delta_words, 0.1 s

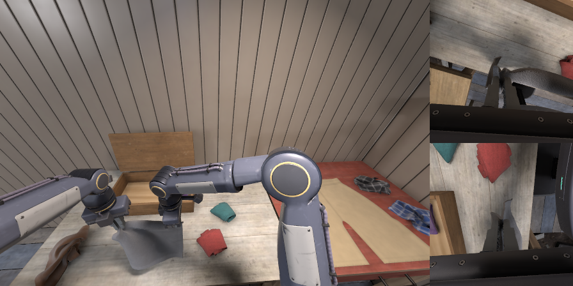R -137 541 276, 0 100 0, 12 0 -99, 6. L -332 518 255, 0 100 0, 96 0 29, 7. Base. Camera 796, 0 56 83, 100 0 0

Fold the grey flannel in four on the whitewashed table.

R right 11 up 15 near 5 cw 2 open 1 L right 10 up 15 cw 1 close 2 B500500500
